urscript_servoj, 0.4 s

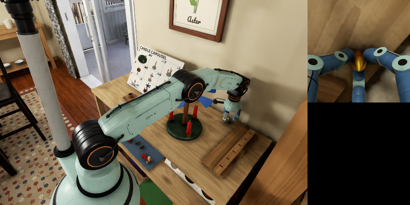R joints 11 65 42 1 65 -11, 680 -131 19, 4 -1 -100, 100 -1 4, 15, tips 0 -16 147, 14 8 147, -13 7 147. Torso joints 298. Base. Camera -120 -402 735, 52 59 -62, 74 -68 -2
servoj([0.1847, 1.1377, 0.7247, 0.0193, 1.1328, -0.1838])
rq_move(228)
set_thumb([0.000, -0.016, 0.147])
set_index([0.014, 0.008, 0.147])
set_middle([-0.013, 0.007, 0.147])
set_torso([0.298])
set_base([0.000, 0.000, 0.0000])

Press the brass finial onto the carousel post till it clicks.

rq_move(255)
set_thumb([0.000, 0.005, 0.135])
set_index([-0.011, -0.006, 0.128])
set_middle([0.014, -0.008, 0.128])
